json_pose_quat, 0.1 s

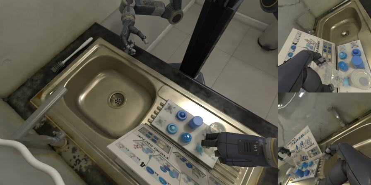R 419 -122 311, 9 97 -21, 100 -9 0, 60, tips 15 9 124, 24 84 125, 6 84 125, -9 40 66, -21 40 59. L 570 334 347, 0 0 -100, -50 87 0, 48, tips 15 -13 124, 24 -76 125, 6 -76 125, -10 -42 56, -22 -42 51. Base. Camera 748 197 835, -28 -30 -91, -66 75 -4
{"right": {"position": [0.419, -0.122, 0.311], "rotation": [0.424, -0.575, -0.524, -0.464], "gripper": 0.060, "thumb": [0.015, 0.009, 0.124], "index": [0.024, 0.084, 0.125], "middle": [0.006, 0.084, 0.125], "ring": [-0.009, 0.040, 0.066], "little": [-0.021, 0.040, 0.059]}, "left": {"position": [0.570, 0.334, 0.347], "rotation": [0.000, -0.258, 0.966, 0.000], "gripper": 0.048, "thumb": [0.015, -0.013, 0.124], "index": [0.024, -0.076, 0.125], "middle": [0.006, -0.076, 0.125], "ring": [-0.010, -0.042, 0.056], "little": [-0.022, -0.042, 0.051]}, "base": [0.000, 0.000, 0.000]}

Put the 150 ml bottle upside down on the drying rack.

{"right": {"thumb": [0.015, 0.010, 0.124], "ring": [-0.010, 0.041, 0.065]}, "left": {"position": [0.570, 0.334, 0.335], "gripper": 0.033, "thumb": [0.016, -0.031, 0.122], "index": [0.023, -0.067, 0.124], "middle": [0.006, -0.067, 0.123], "ring": [-0.010, -0.042, 0.057], "little": [-0.021, -0.041, 0.052]}}
